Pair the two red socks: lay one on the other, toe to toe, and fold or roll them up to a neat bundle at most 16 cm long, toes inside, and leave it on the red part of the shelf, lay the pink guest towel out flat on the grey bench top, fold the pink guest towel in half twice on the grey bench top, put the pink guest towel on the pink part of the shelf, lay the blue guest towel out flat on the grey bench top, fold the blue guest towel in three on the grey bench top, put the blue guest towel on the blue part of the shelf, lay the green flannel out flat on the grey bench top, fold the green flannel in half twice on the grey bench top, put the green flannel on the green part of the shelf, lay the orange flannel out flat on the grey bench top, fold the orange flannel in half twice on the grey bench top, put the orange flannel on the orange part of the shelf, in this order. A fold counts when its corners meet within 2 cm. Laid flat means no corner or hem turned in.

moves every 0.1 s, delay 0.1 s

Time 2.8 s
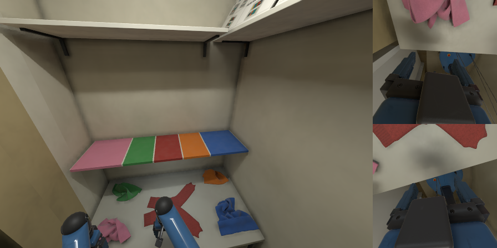C526 R475698336500600500600500503094e525655276 L392698320500600500600500503094e434663257 E498526

hold
E501511
E503536
E505567
E507591
E507595
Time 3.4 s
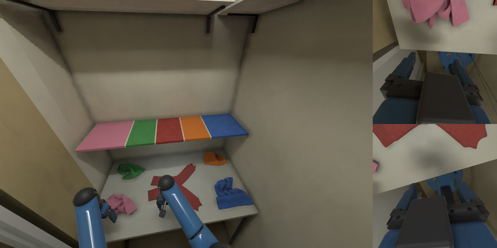C539 R476693337500600500600500501094e526651277 L393693323500600500600500501094e434659259 E499539

E506577
hold
hold
hold
hold
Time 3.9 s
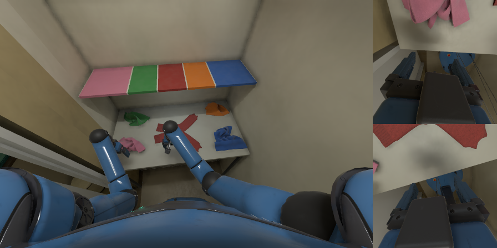C554 R478689340500600500600500499094e527647279 L395689328500600500600500499094e435654263 E500554

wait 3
B501500501
B506500504
B513501508
B520501512
B526501515
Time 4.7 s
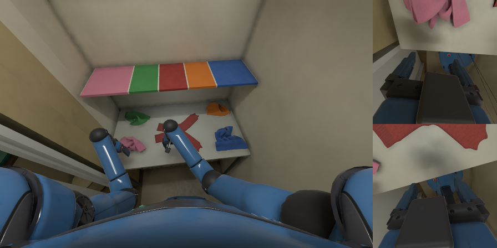C554 R478688341500600500600500499094e526647282 L395689329500600500600500499094e434654266 E500554

B531501518
B533502520
B532502520
B529502518
B525501516
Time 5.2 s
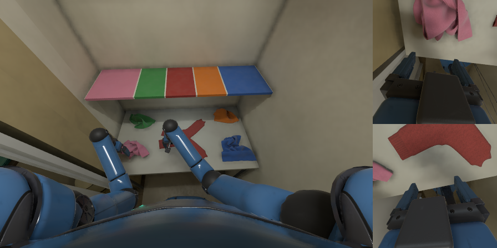C554 R478689340500600500600500499094e526646280 L395689328500600500600500499094e434654263 E500554

B519501512
B512501508
hold
hold
hold
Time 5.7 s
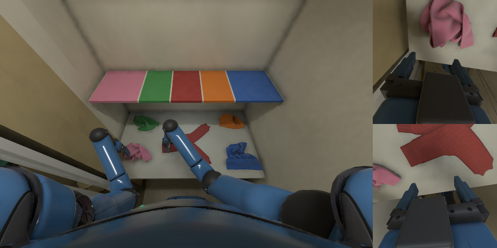C554 R479689340500600500600500499094e527646278 L395689328500600500600500499094e435654262 E500554

hold
hold
hold
R507500504501498500500 L506499504501501500500
R515498505503495500496 L513498506502501500496
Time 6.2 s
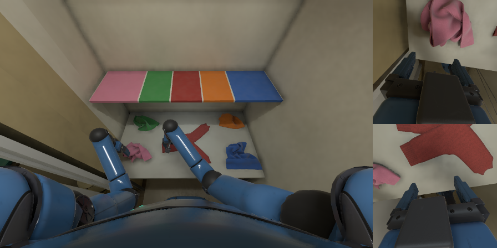C554 R479689341500600500600500500094e527647278 L395689328500600500600500499094e435654263 E500554

R522496507505492500500 L521497507504502500500
R528496509506490500493 L526496509505503499493
R532496511507488499500 L530496512506503499500
R534496512508487499490 L532497515506503499490
R535495513508487499500 L532496515506504499500
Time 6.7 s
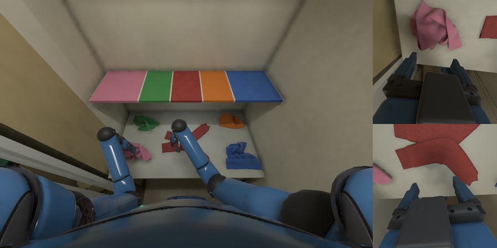C554 R493687346499599511598499518084e535651274 L409687334501600509600499495084e439655260 E500554

R535495513508487500496 L531495515506504499496
R535495512508487500500 L532496514506503499500
R534496512508488499497 L533496514506503499497
R534496512507488499500 L533495514506504499500
R534495513507487499497 L532495514506504499497
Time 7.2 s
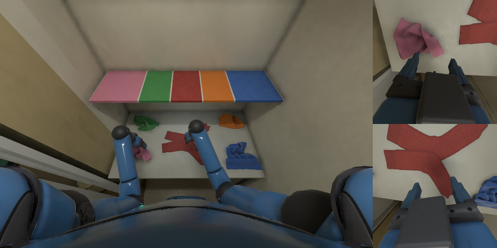C554 R512685353495597525591494541077e544653268 L426685342503598519599499488077e442656258 E500554

R534496513508487499500 L533495514506503499500
R533496512508488500500 L533494514506503499500
R532496510507488500500 L530494513506503499500
R529495509507489499496 L527495512506503499496
R524496507506492499500 L522496510505503499500
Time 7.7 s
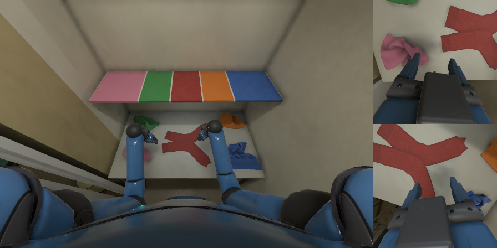C554 R530682359488593536579487560070e550655263 L444682349505595530598500482070e444656258 E500554

R517497506504494500500 L516497508503502499500
R509499503502497500500 L508498504
hold
hold
hold
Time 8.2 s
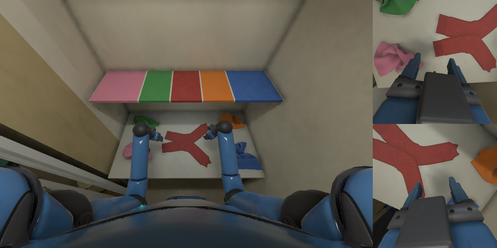C554 R537681361486591540574483565070e551655262 L450681352507594533598500480070e444656258 E500554

R500499500
hold
hold
R500499500
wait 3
R500502500 L500501499
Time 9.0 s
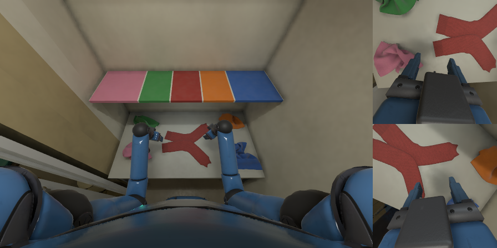C554 R537681361486591540574483565070e551655263 L449681352507594533598500480070e444656258 E500554

R500507500e500507500 L500506499e500507499
R500514500e500515500 L500514500e500515500
R500520500e500520500 L500520500e500520499
R500525500e500521498 L500525501e500521498
R500525500e500521498 L500525500e500521498
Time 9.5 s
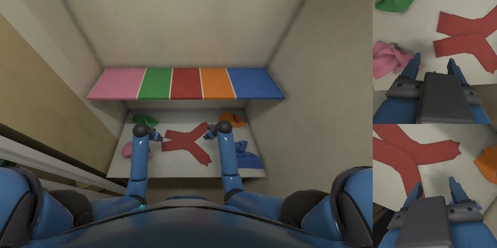C554 R537683361486591540574483565070e551655262 L449683352507594533598500480070e444656258 E500554

R500521499e500520500 L500521499e500521499
R500520499e500520500 L500520499e500520499
R500520499e500520500 L500520500e500520499
R500519500e500520500 L500519500e500520500
R500519500e500520501 L500519500e500520500
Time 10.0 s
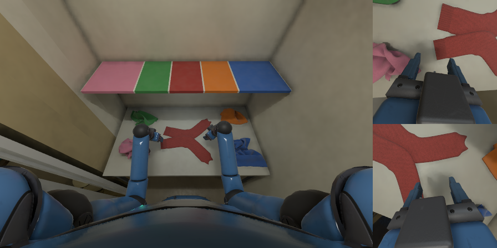C554 R537683361486591540574483565070e551655262 L449683352507594533598500480070e444656258 E500554

R500519500e500520500 L500519500e500520499
R500519500e500520500 L500519500e500520500
R500517500e500520501 L500517500e500520501
R500511500e500518502 L500511500e500518502
R500504500 L500504500
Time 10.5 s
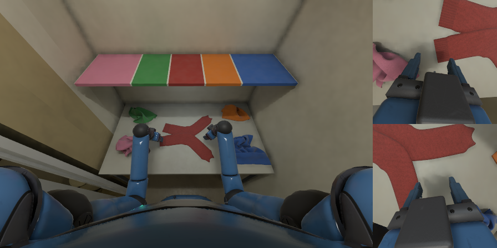C554 R537682361486591540574483565070e551655262 L449682352507594533598500479070e444656258 E500554

hold
hold
hold
hold
R500500513499499500500 L506500510
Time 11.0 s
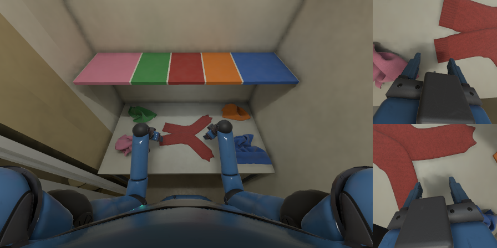C554 R537681361486591540574483565070e551655263 L449681352507594533598500480070e444656258 E500554

R501500528499499501500 L511501522499500500500
R502501541498499502500 L515503532498500501500
R503502547497499503500 L518504539497501501500
R503503549497500503500 L520504540497501501500
R503504547497499503500 L520504537497500501500
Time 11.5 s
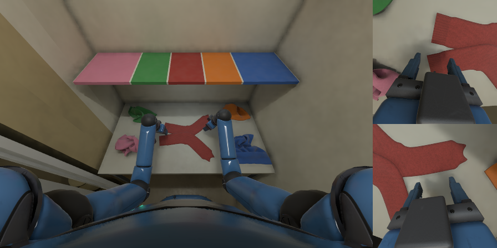C554 R537682382482592535574489567070e551648284 L458683369506595529598500479070e447651276 E500554

R503505542497499503500 L519505532497500500500
R502505535497499503500 L516505527497500500500
R502507527497499503500 L512506520497500501500
R502508521497499503500 L507507515497500501500
R502511512498500502500 L503510508497500500500
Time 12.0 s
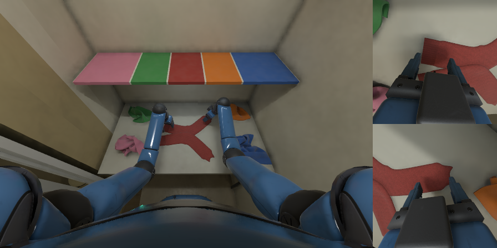C554 R539686401476593529572498569070e552636304 L466687383504597523598500479070e451644292 E500554

R500513505498500502500 L501512503498500500500
R500516501 L500515501
R500516500 L500517500
R500511500 L500511499
hold
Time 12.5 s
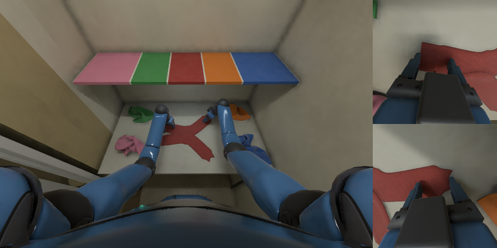C554 R539694402474593527572500569070e553634307 L466694384504598521598500479070e451644293 E500554

L500500500
hold
R500500499
hold
R500500499
hold
R499500499
hold
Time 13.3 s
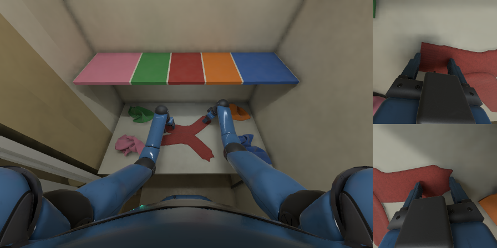C554 R539694402474593527572500569070e553634306 L466694384504598521598500479070e451644293 E500554

R500500500
hold
L500501500
R500502500 L501502500
R500503500 L502503500
R500504499 L503504499
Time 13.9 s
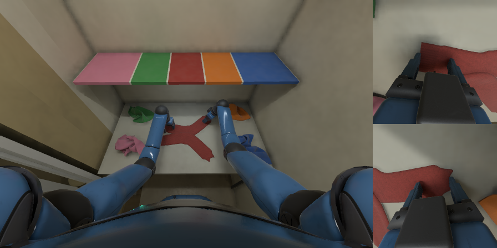C554 R539695402474593527572500569070e553634307 L466695384504598521598500479070e451644293 E500554

R500505499 L502504499
R501507500 L502505500
R501508500 L502506500
hold
hold
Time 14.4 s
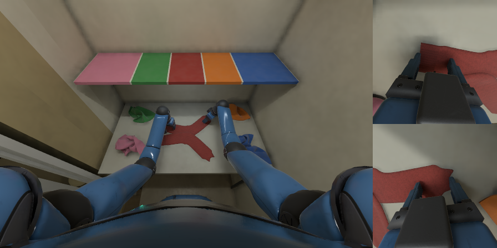C554 R539695403474592527572500569070e553633308 L467695385504598522598500479070e452644294 E500554

R499508499500500499492 L502506500499500500493
R498508498500500499490 L504506499499500500490
R497507497500500499490 L505506499499500500490
R498507497500500499490 L504506499499500500490
R497507496499500500490 L505505499499500500490
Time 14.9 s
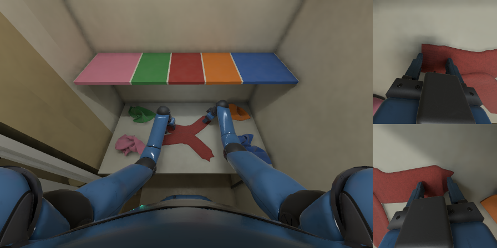C554 R538695402474592528573500569054e553635307 L469695384504598521598500479054e452644294 E500554

R497507496499500499490 L505505500500500500490
R497506496500500499490 L505505500500500499490
R497506496500500500490 L504505499500500499490
R497506497 L504505499
R497505497500499499492 L505505499499500500490
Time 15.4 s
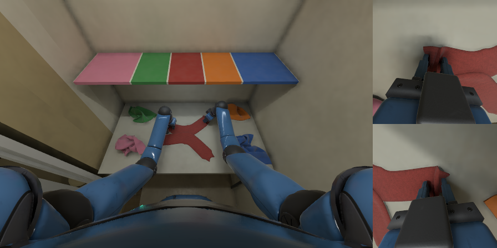C554 R537695400474592528573500569032e552636305 L471695384505598522598500479033e453644293 E500554

R497505496 L506505499
R497505497499500500492 L505505499499500500493
R497505497 L504504498
R497504497500500499493 L504504498500500500493
R497504496 L505504499
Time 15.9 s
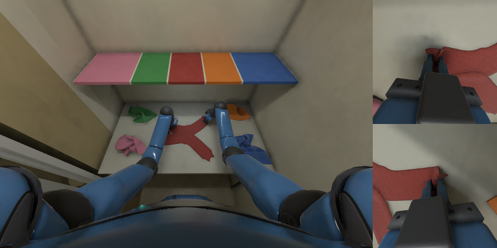C554 R535695399474593527572500569010e551637303 L473695383504598521598500479011e454644293 E500554

R497504496499500500495 L504504499500500499495
R497504496 L504504499499500499495
R497504497 L504504499499500500500
L503504500
R499504498500500500500
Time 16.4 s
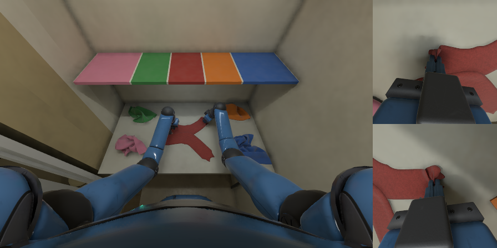C554 R534695397474593527572500569005e551638302 L475695383504598521598500479005e455644293 E500554

hold
hold
hold
R498499499500499499500 L501499501501503500500
R497494498502498499500 L502493501502506500500
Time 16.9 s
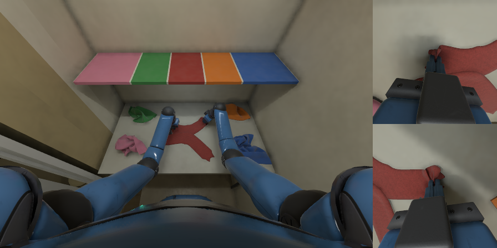C554 R534695397474593528572499569005e551639301 L475695383504598521598500478005e455644293 E500554

R497488498504497498500 L502487503503508500500
R497482498505496498500 L502482503504511500500
R497479497506495497500 L502479503505513500500
R497479497507495497500 L502478504505513500500
R497480497507495497500 L502480504505514500500
